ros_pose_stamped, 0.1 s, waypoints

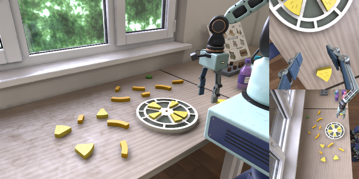R 331 -184 83, 0 0 -100, 97 -23 0, 70. Base. Camera -126 521 466, 74 -53 -42, -58 -81 0
pose: {position: {x: 0.3306, y: -0.1837, z: 0.0825}, orientation: {x: -0.785, y: -0.620, z: 0.000, w: 0.001}}
gripper: {position: 0.0695}
base: {forward: 0.0000, left: 0.0000, turn_left: 0.000}

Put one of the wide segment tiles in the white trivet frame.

pose: {position: {x: 0.3257, y: -0.2148, z: 0.0802}, orientation: {x: -0.830, y: -0.557, z: 0.000, w: -0.001}}
base: {forward: 0.0004, left: -0.0005, turn_left: 0.000}
